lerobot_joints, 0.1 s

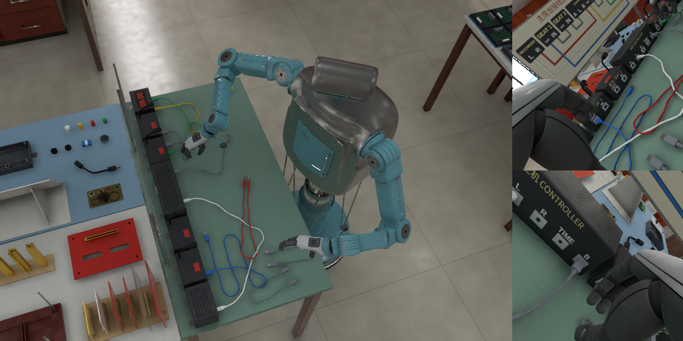R joints 29 68 -49 120 21 -74 76, 431 -376 78, -1 -10 -99, 92 -38 2, 26, tips 15 26 124, 21 67 125, 4 67 125. L joints 7 36 10 122 73 -77 -32, 421 255 183, 19 -23 -96, -61 73 -29, 96, tips 15 12 123, 21 -106 124, 4 -106 125. Torso joints 347. Base. Camera 1037 659 1795, -37 -40 -84, -77 63 4
{"right_j1.pos": 28.8, "right_j2.pos": 67.5, "right_j3.pos": -49.3, "right_j4.pos": 120.1, "right_j5.pos": 20.6, "right_j6.pos": -74.1, "right_j7.pos": 75.8, "right_grip.pos": 27, "right_thumb_x.pos": 15.3, "right_thumb_y.pos": 26.4, "right_thumb_z.pos": 124.5, "right_index_x.pos": 21.2, "right_index_y.pos": 67.2, "right_index_z.pos": 125.5, "right_middle_x.pos": 4.4, "right_middle_y.pos": 67.2, "right_middle_z.pos": 125.5, "left_j1.pos": 7.0, "left_j2.pos": 35.6, "left_j3.pos": 10.4, "left_j4.pos": 122.1, "left_j5.pos": 72.9, "left_j6.pos": -77.2, "left_j7.pos": -31.7, "left_grip.pos": 100, "left_thumb_x.pos": 15.1, "left_thumb_y.pos": 12.0, "left_thumb_z.pos": 123.1, "left_index_x.pos": 21.2, "left_index_y.pos": -105.7, "left_index_z.pos": 124.2, "left_middle_x.pos": 4.1, "left_middle_y.pos": -106.2, "left_middle_z.pos": 125.3, "t1.pos": 347.4, "forward.pos": 0.0, "left.pos": 0.0, "turn_left.pos": 0.0}

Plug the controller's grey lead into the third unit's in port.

{"right_j1.pos": 27.2, "right_j2.pos": 63.4, "right_j3.pos": -48.4, "right_j4.pos": 123.3, "right_j5.pos": 18.0, "right_j6.pos": -89.0, "right_j7.pos": 87.4, "right_grip.pos": 27, "right_thumb_x.pos": 15.6, "right_thumb_y.pos": 26.7, "right_thumb_z.pos": 124.5, "right_index_x.pos": 21.2, "right_index_y.pos": 67.1, "right_index_z.pos": 125.5, "right_middle_x.pos": 4.4, "right_middle_y.pos": 67.1, "right_middle_z.pos": 125.5, "left_j1.pos": 7.0, "left_j2.pos": 35.6, "left_j3.pos": 10.4, "left_j4.pos": 122.1, "left_j5.pos": 72.9, "left_j6.pos": -77.2, "left_j7.pos": -31.7, "left_grip.pos": 100, "left_thumb_x.pos": 15.1, "left_thumb_y.pos": 12.0, "left_thumb_z.pos": 123.1, "left_index_x.pos": 21.2, "left_index_y.pos": -105.7, "left_index_z.pos": 124.2, "left_middle_x.pos": 4.1, "left_middle_y.pos": -106.2, "left_middle_z.pos": 125.3, "t1.pos": 347.4, "forward.pos": 0.0, "left.pos": 0.1, "turn_left.pos": 0.0}
